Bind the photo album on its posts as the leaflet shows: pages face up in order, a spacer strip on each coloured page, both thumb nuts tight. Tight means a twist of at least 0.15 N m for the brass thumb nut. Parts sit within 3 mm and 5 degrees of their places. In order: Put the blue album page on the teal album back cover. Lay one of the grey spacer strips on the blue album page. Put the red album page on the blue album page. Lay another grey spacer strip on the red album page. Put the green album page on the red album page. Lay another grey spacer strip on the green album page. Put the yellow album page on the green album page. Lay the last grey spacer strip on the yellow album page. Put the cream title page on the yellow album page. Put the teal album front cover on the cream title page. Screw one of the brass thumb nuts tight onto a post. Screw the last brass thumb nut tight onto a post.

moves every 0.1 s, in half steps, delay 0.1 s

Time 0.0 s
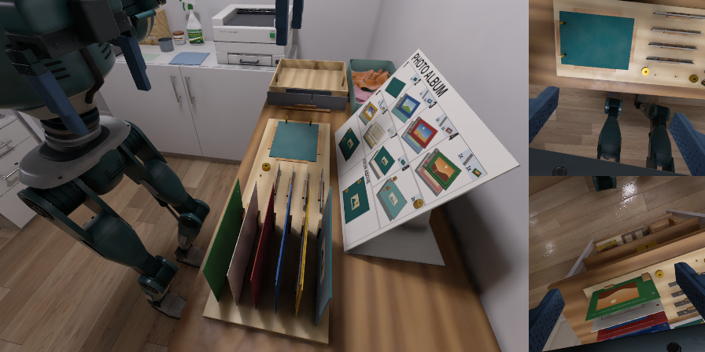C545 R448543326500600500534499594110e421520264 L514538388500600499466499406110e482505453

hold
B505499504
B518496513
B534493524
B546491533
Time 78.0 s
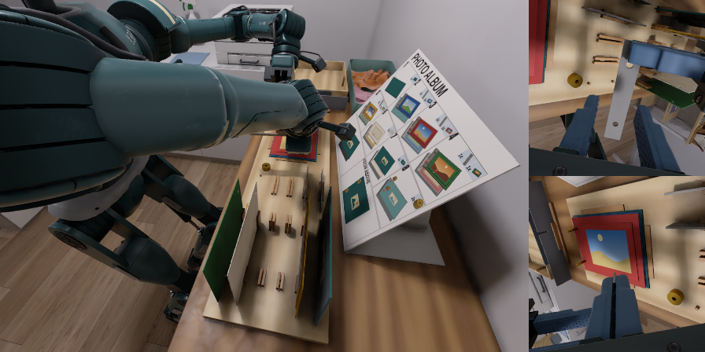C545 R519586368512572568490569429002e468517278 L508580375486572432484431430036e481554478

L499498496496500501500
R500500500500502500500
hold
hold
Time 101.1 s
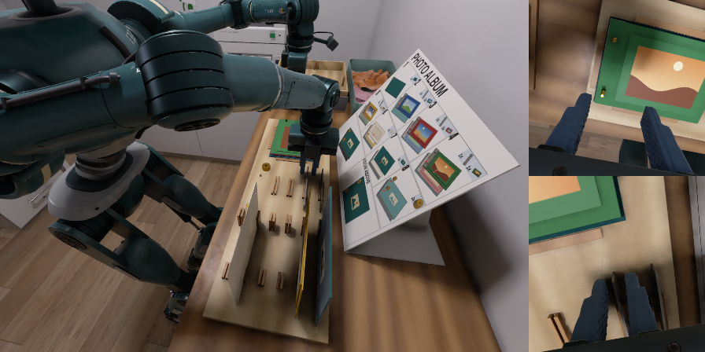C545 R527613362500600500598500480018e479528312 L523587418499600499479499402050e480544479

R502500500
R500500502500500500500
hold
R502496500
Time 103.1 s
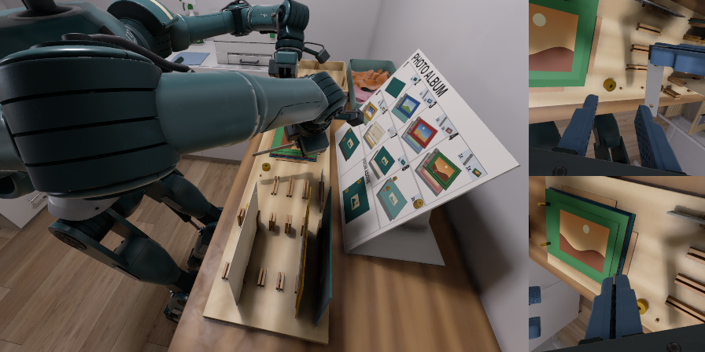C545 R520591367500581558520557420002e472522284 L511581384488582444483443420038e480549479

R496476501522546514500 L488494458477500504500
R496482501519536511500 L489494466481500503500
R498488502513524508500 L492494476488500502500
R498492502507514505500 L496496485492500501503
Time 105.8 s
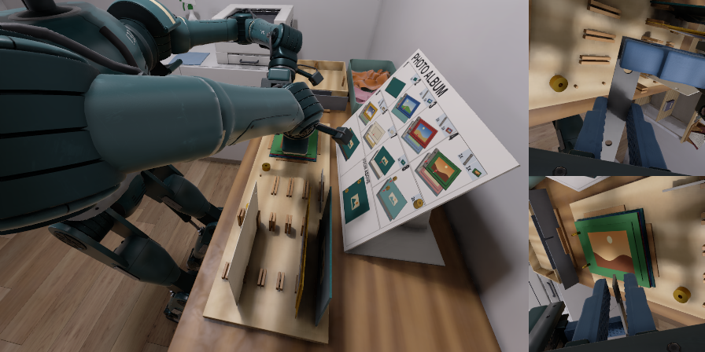C545 R518586368514571569486571431016e467518276 L506584368485570430485429432021e484554475

R499490492
R495480479
R493464454501498494500
R491456430502494484500 L500500502
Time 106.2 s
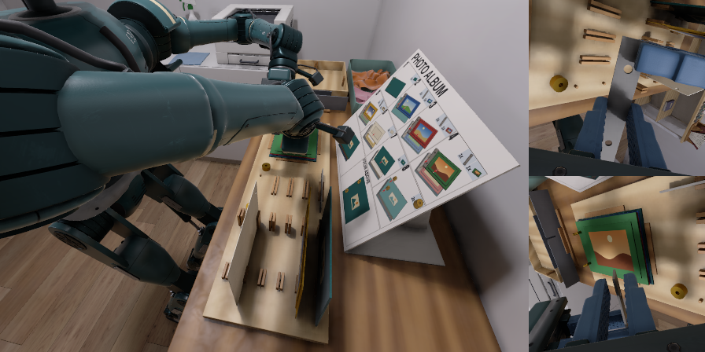C545 R518583365514571569486571431016e466517274 L506584368485570430485429432021e484555475

R489464413507488469500 L505504509506498499500
R491478403509482455500 L511510520512498498500
R493482394511478445500 L520518540523500496500
R492478385511476441500 L526522555532502493500
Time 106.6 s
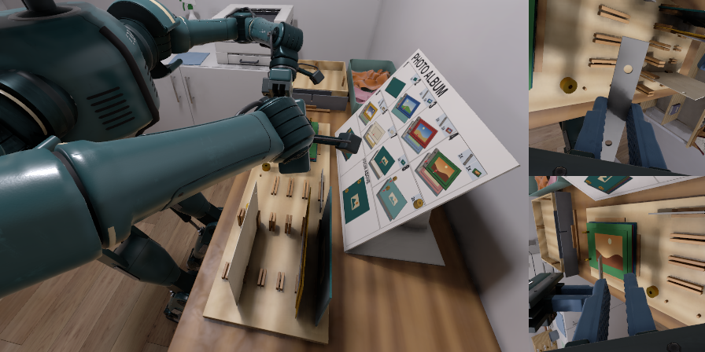C545 R516576346525562574512574434016e453521256 L507586371487574434485433427021e484554475

R490478385511476441500 L530524564536502491500
R488480387511478441500 L530524566538500492500
R487482391511478441500e412572458 L530524567538500492500
R487484389511476441500e425552474 L532522568538500492500
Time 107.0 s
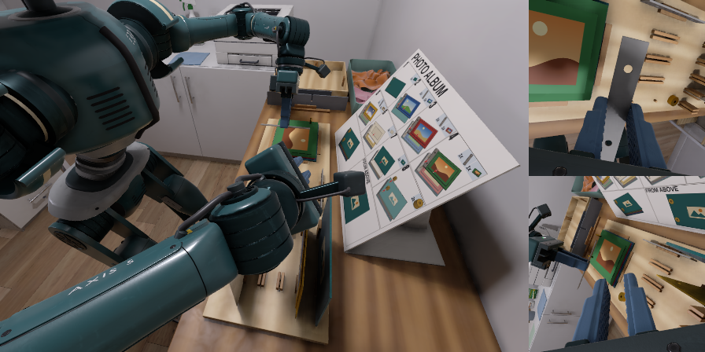C545 R514572322535542584553565445016e433540239 L513591385491589456481455413021e484551476

R486488386512474439500 L534522568538500492500
R484492382512476439500 L534522568537500494500
R485500378511476441500 L533524570537500494500
R489506379511476441500 L533524572536500491500e503486496
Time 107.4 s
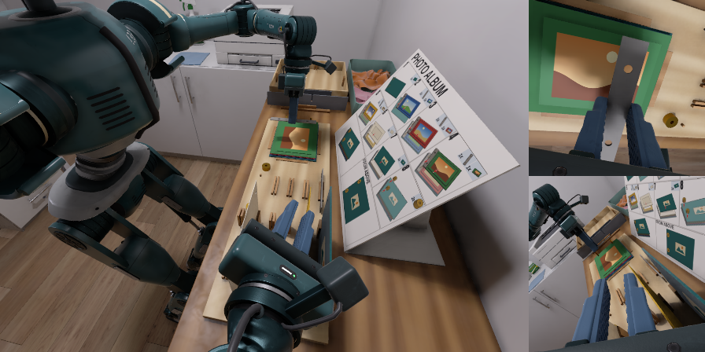C545 R511569297533520592584538461016e419550235 L520595399496598481479481404021e485549475

R492514385511478443500e527526508 L528526569527500494500
R494526400510480449500 L523526562517500497500
R494554438506486464500 L515526549508500499500
R498580477503492480500 L510522536
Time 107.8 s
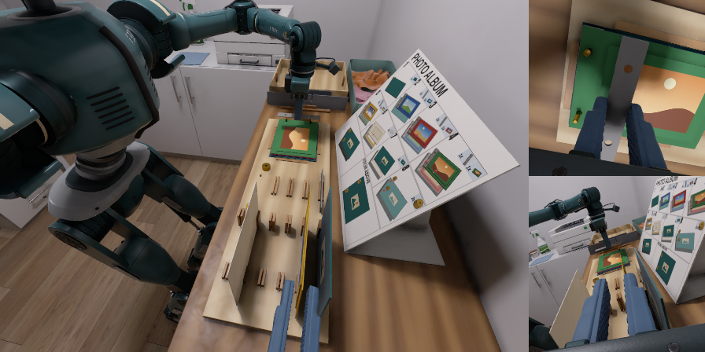C545 R509573274524502597597505476016e422556236 L526601413500600498479498402021e484547476

R502572500 L505512519
R505548505500498498500
R503524505 L500500500
hold
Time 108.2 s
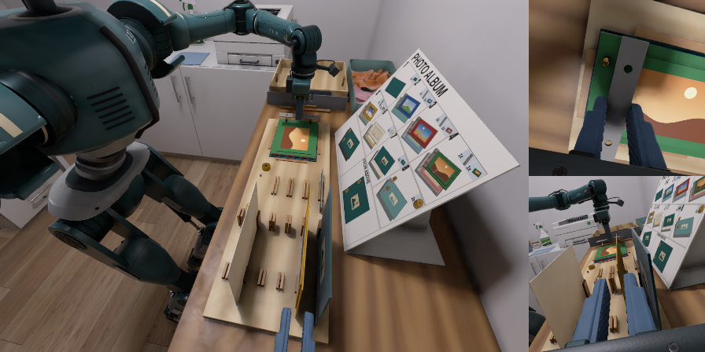C545 R509586273521500598598499479016e428563239 L527603417500600499479499402021e482548478

hold
hold
R503508507 L499504508
R506520513 L499506518
R508534524 L501508522
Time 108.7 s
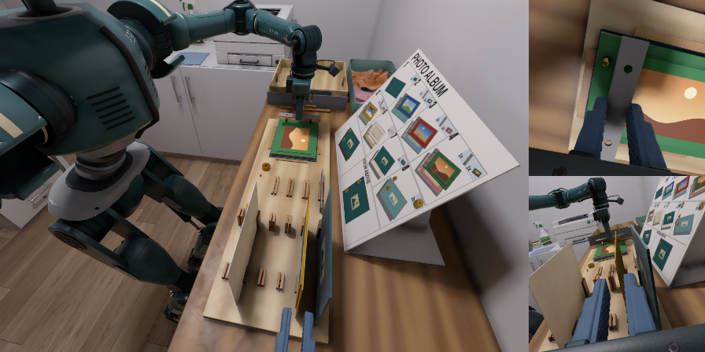C545 R509587274521500598598500479016e428564239 L527603417500600499479499402021e482548478

R509542532 L501508520
R507540535 L500508514
R506532537 L499506508
R505522531 L499506504
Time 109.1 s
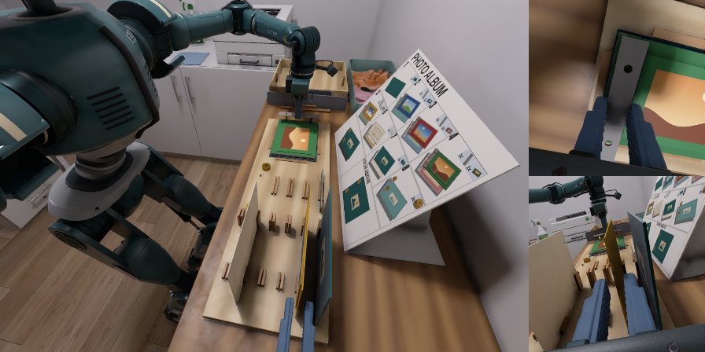C545 R511595280521500598598500479016e430567241 L527605421499600499479499402021e479548480

R504516523 L500506502
R502508512
hold
hold
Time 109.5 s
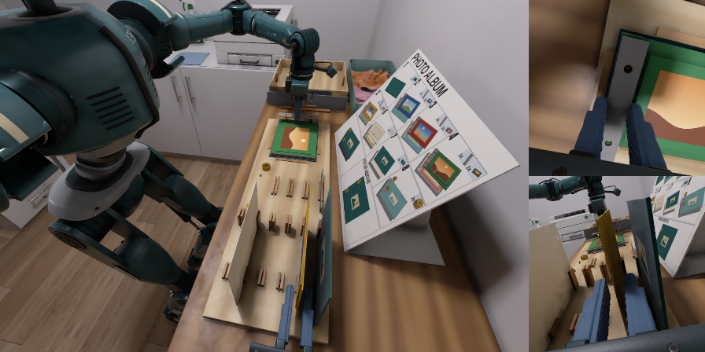C545 R512598285521500598598500479016e431569242 L527606422500600499479499402021e479549480

R500500500500500500484
R500500500
hold
hold
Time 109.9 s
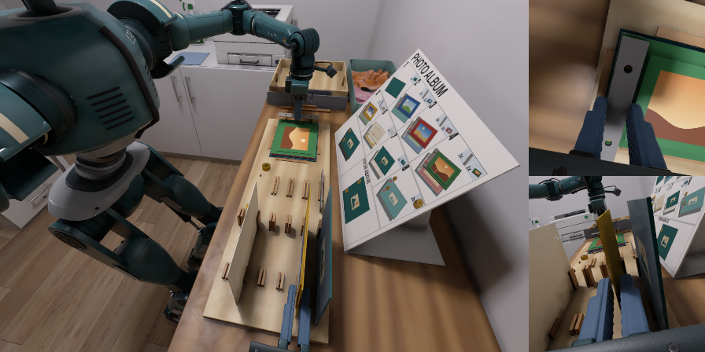C545 R512598285521500598598500479004e431569242 L527606422500600499479499402021e479549480

hold
hold
L502500498
L504502499
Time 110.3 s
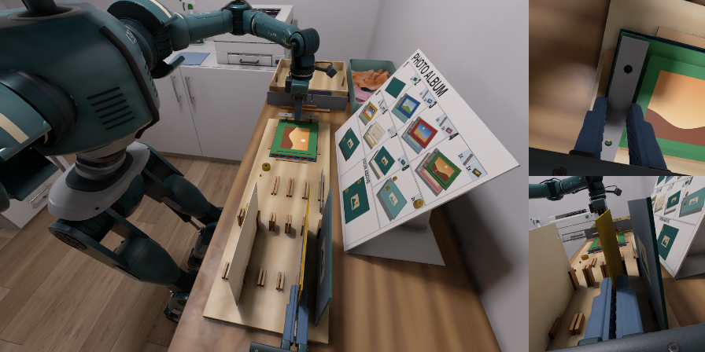C545 R512598285521500598598500479002e431569242 L527606422500600499479499402021e479549480

L502506500
L500508502
L498510500
L500510500
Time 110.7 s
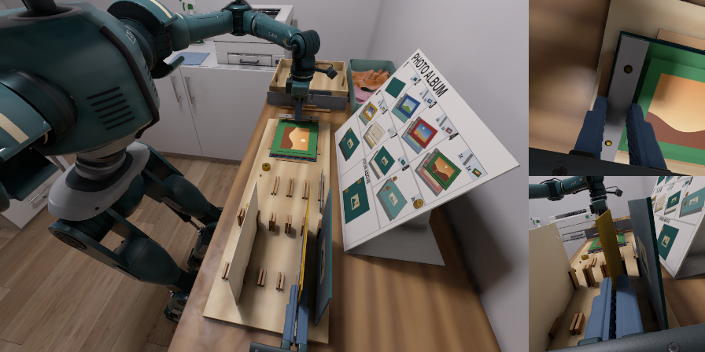C545 R512598285521500598598499479002e431569242 L527607422500600499479499402021e479549480

L500508500
hold
hold
hold
R500484498
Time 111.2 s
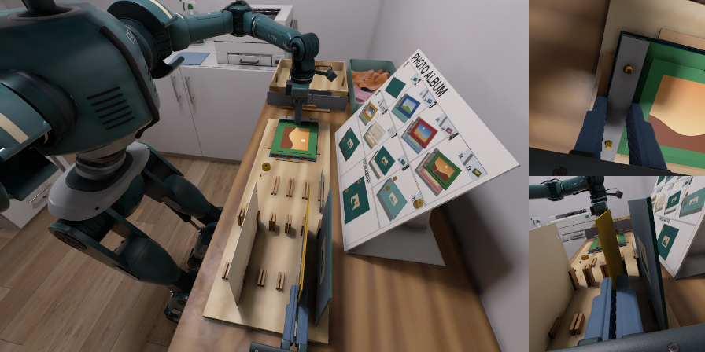C545 R512598285521500598598499479002e431569242 L527609422500600499479499402021e479549480

R498464498e490478488 L500500498
R498436500e484466483 L500506498
R501416504e480462483 L500512498500500500514
R503398517500500500500 L498510500500500500509
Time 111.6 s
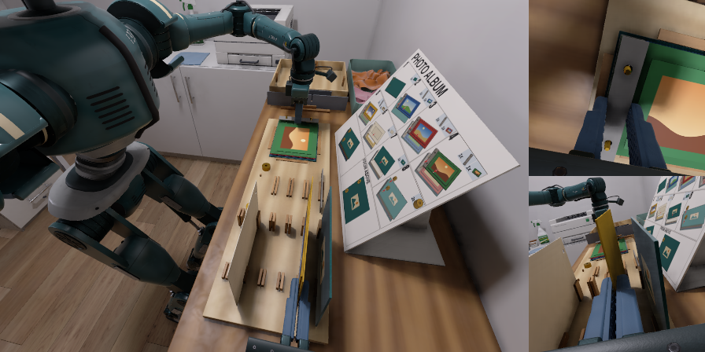C545 R511589285521500598598500479002e429565240 L527609421500600499479499402021e479549480

R505388531
R510382540500500502500
R513388545501502506500
R510426554502504525500
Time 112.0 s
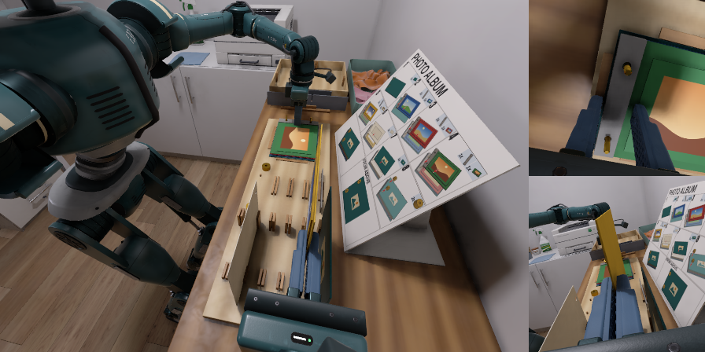C545 R513565292521501598598501479002e426557237 L527610421500600499479499402030e479550480

R502470561501508543500 L502498500
R501496569502510553500e498478498 L500486500
R501502571503510557500e504472499 L498472500500500500504
R498506575501510557500e512478502 L497452495
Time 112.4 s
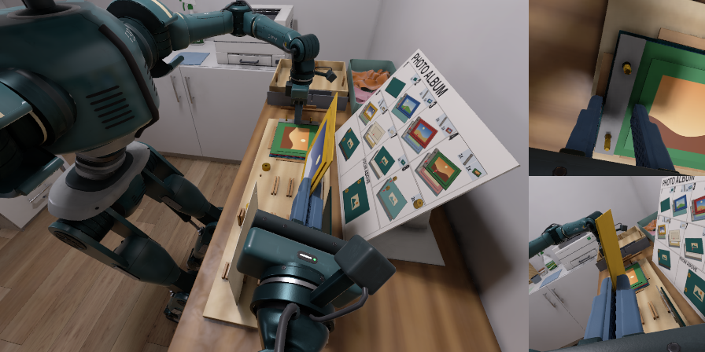C545 R514559305525507596591531474002e426552237 L527608421500600499479499402030e479549480

R496506574501510559500e512478502 L491436493500500500512
R498506575501512559500 L485420490
R500506575501512559500 L479420491500500500507
R503504573501510557500 L483436491
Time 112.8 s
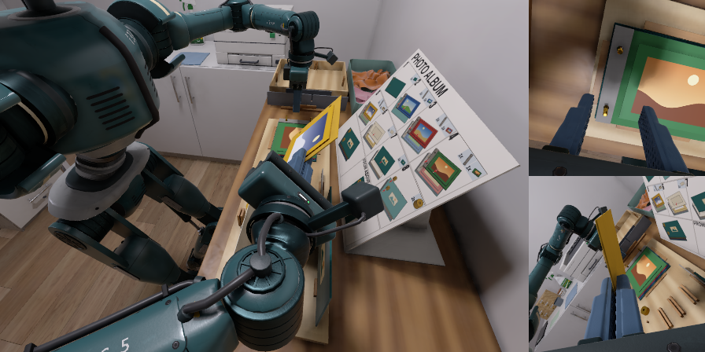C545 R513560321528518594568566467002e429547237 L525594420500600499479499402050e479546480

R499502571501510559500 L489460494
R495504572501510559500 L494480497
R492504574503512559500
R496510576501512557500
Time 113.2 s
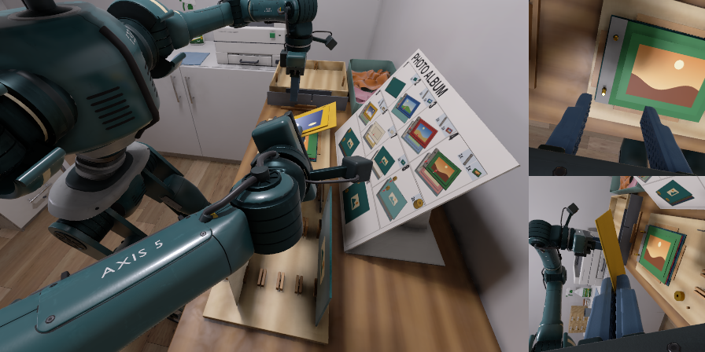C545 R513561337525528593532588465002e437539241 L522586419500600499479499402050e479543480

R499518581502510553500e558454544
R506536592501508543500
R513554599502506529500
R520570602499502516500
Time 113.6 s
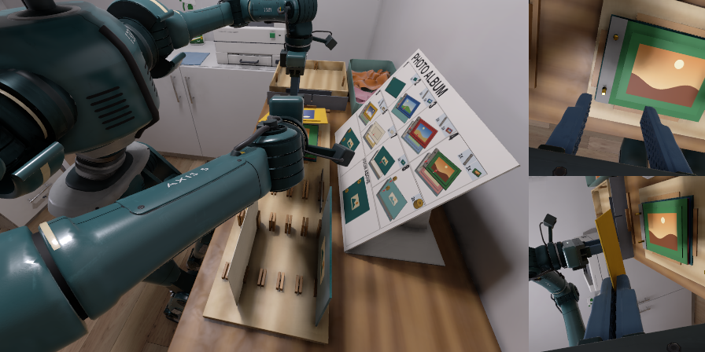C545 R513567355520535591497593464002e449531250 L522586419500600499479499402050e479543480

R523578601
R519578596
R513572585
R508554562
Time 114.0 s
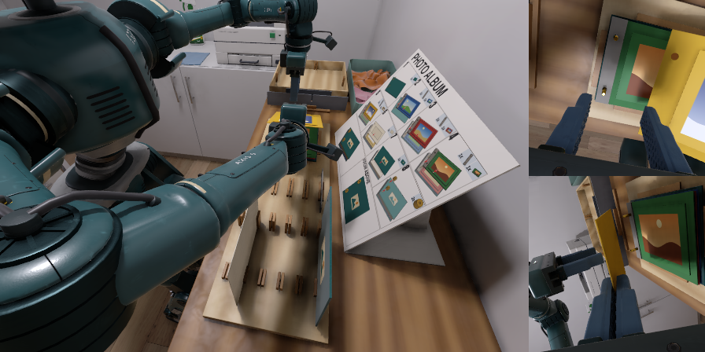C545 R517583376518537591492593464002e465538264 L523586419500600499479499402050e479543480

R508534538
R505516517
hold
hold
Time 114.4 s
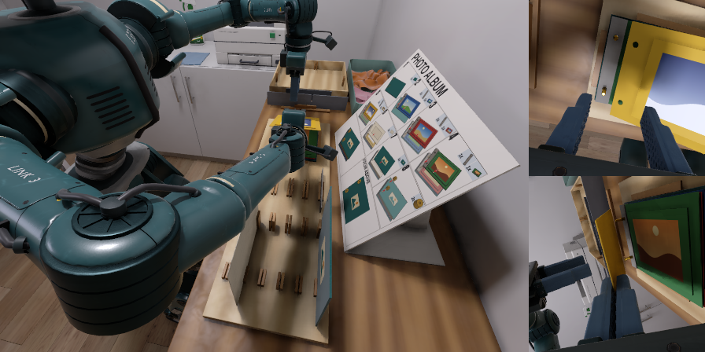C545 R518589383519537591493593464002e471545272 L523586419500600499479499402050e479543480

hold
R503500509
R505500521
R506502527
R506504525
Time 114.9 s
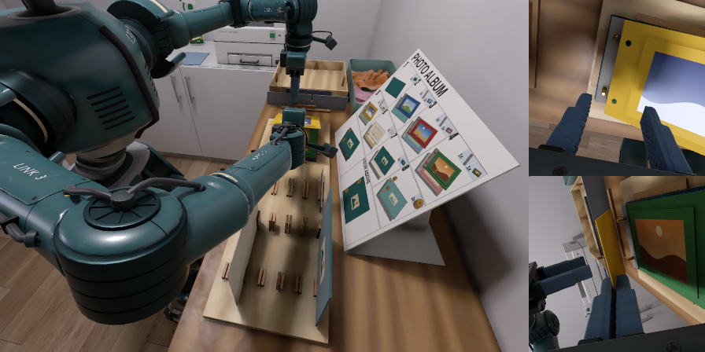C545 R519589386518536591493593464002e472545274 L523586419500600499479499402050e479543480

R503508517
R503508509
hold
hold
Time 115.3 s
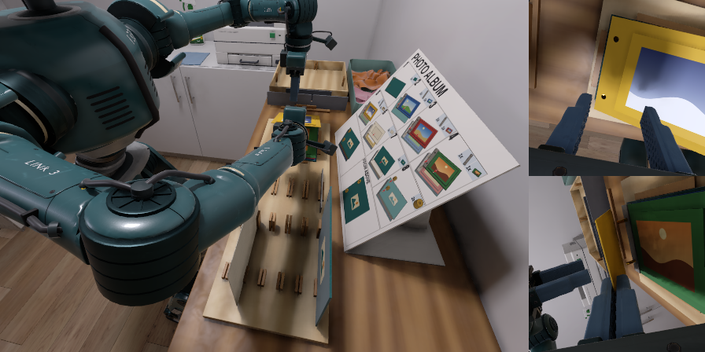C545 R520591389519536591493593464002e473546277 L523586419500600499479499402050e479543480

R500500500
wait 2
R500502502
R500506502
R500508502
R500510500
R500510500
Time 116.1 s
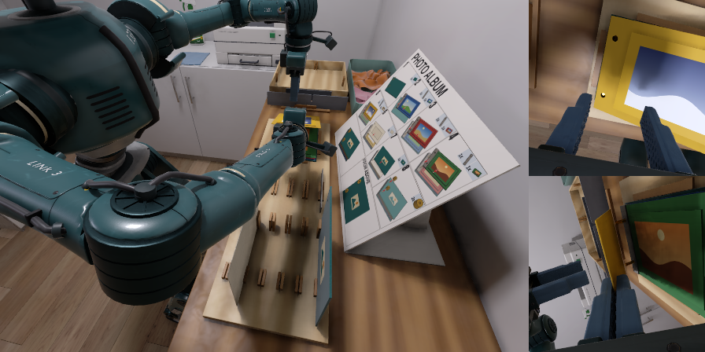C545 R520592389518536591493593464002e474547278 L523586419500600499479499402050e479543480

R500510500
R500510500
R500514500498502502500
hold
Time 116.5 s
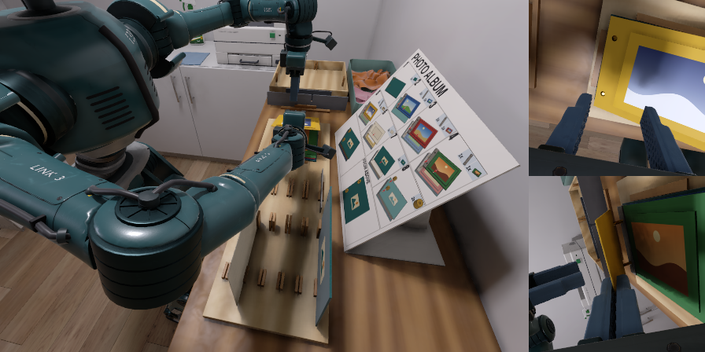C545 R520593389519536592493593465002e473550277 L522586419500600499479499402050e479543480

R500502502498500500500
hold
hold
R500500500500500500522
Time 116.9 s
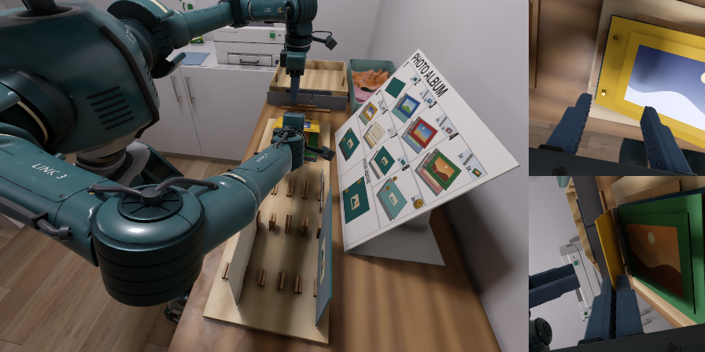C545 R520595389519537591492593464002e474549278 L522586419500600499479499402050e479543480

hold
hold
hold
hold
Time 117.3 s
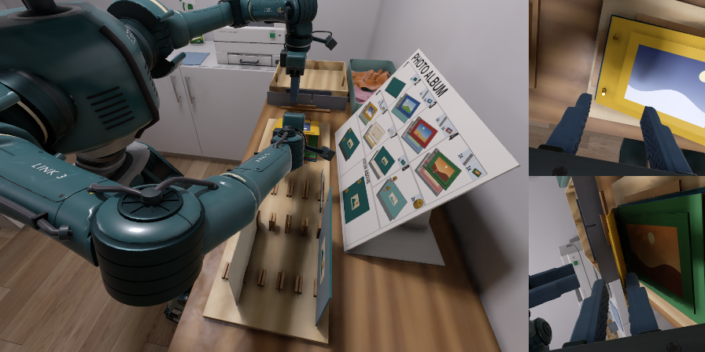C545 R520595389519537591492593464023e474549278 L522586419500600499479499402050e479543480

hold
R500506502494500501514
R500518502479500505500
R498524498468500507522
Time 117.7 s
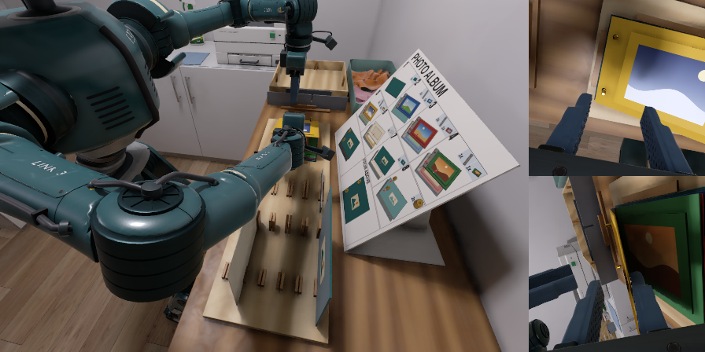C545 R520596390519540590492591460032e474548278 L523586419500600499479499402050e479543480

R498526488467500507500
R497526481471500506500
R497524479475500504500
R497522481481500503500
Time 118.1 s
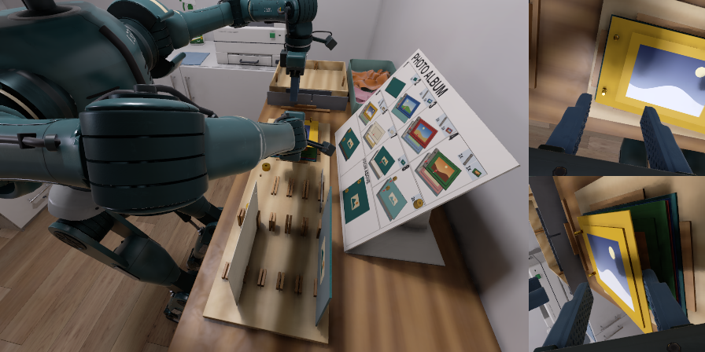C545 R519601387516560578488580441050e476531287 L522586419500600499479499402050e479543480

R495520483487500504500
R493512481491500503500
R494496475
R501484470493494495494
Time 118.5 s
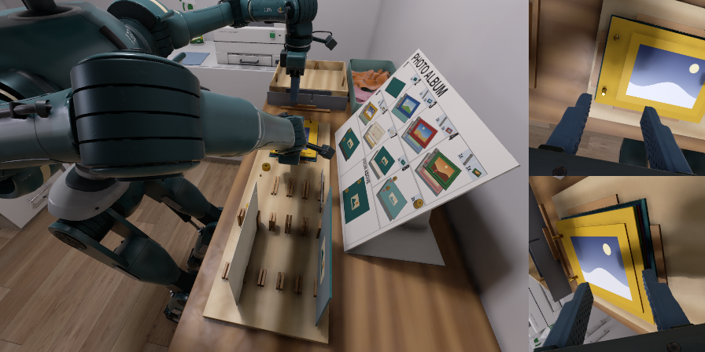C545 R518605383515567573486574435050e476526291 L523586419500600499479499402050e479543480

R509478471483484489500
R519474473474476484484
R525468468467468479500
R530470464463460478479
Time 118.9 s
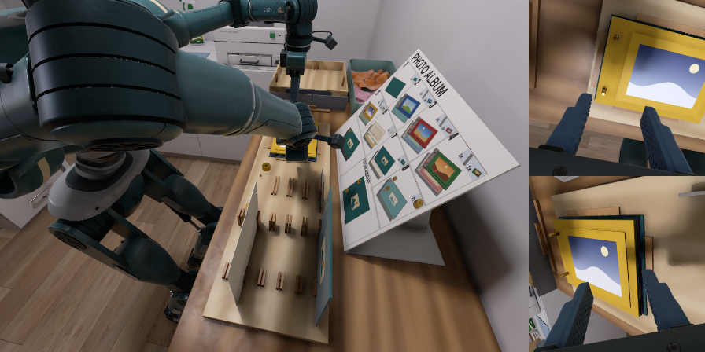C545 R520600376513575565502565424050e473519291 L523586419500600499479499402050e479543480

R529480468463452478500
R526494476464446482490
R521504481468442485500
R519508481470440487500
